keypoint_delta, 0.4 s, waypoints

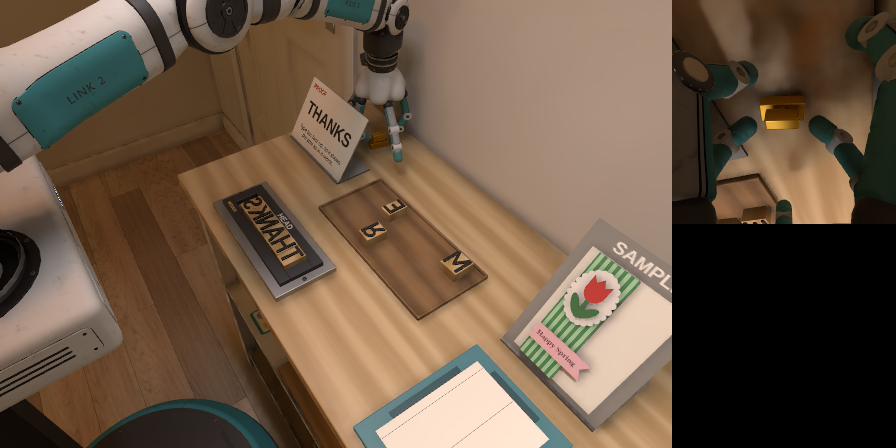R 77 594 848, 0 100 0, 78 0 -62, 113, tips 0 -45 147, 74 -24 146, 18 25 147, -69 95 129, -31 -10 146. Base. Camera 630, -2 72 69, 100 2 0

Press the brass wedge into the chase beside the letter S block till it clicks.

R500500500503500497496500503t500500500i500500500m497495501r501500500l506502501 B500500500
